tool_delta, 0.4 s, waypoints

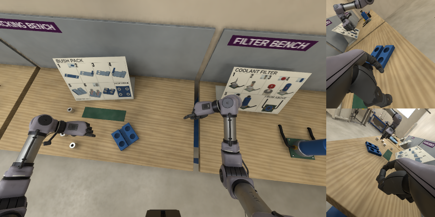R 189 709 223, -18 98 0, -98 -18 0, 0, tips 33 78 94, 26 110 121, 5 40 64, -11 37 58, -27 36 54. L -442 745 123, 6 100 0, -100 6 0, 36, tips 15 -10 125, 23 -79 126, 5 -44 74, -11 -40 66, -27 -37 59. Base. Head 0 69. Camera 831, 0 93 36, 100 0 0

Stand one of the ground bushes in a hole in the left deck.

R500500500500500500500t500500500i500500500m500500500r500500500l500499500 L553618513494500500502t500501500i500496500m500500501r500500501l500499501 B500500500 E500500
